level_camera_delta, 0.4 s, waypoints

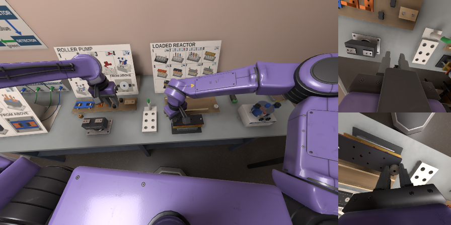R 28 516 278, 0 100 0, -81 0 -59, 25. L -274 459 332, 0 100 0, 100 0 7, 25. Base. Head 5 59. Camera 620, 0 85 52, 100 0 0

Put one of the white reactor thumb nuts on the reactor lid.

R500500500499586500494 L500500500 B500500500
